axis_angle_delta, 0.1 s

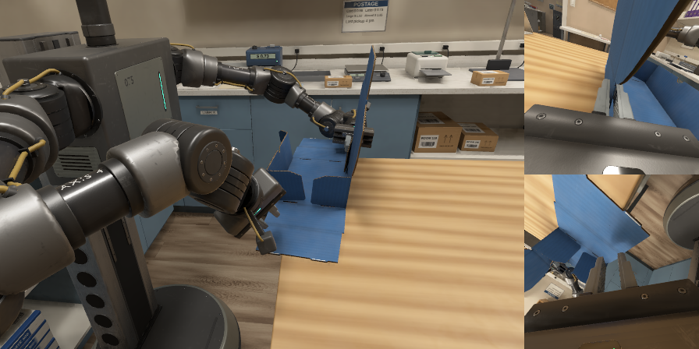R 446 -208 54, 18 65 -73, -67 -46 -58, 21. L 624 126 60, -13 -99 1, -99 13 7, 8. Base. Camera 533 -710 413, -16 87 -46, 99 16 -4

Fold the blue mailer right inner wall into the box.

right position: 0.1 -1.8 -0.6; rotation: 0.17 -0.65 0.74 10.1; gripper: 1.8
left position: 0.0 0.0 -0.1; rotation: 0.92 -0.39 0.00 0.3; gripper: 0.5
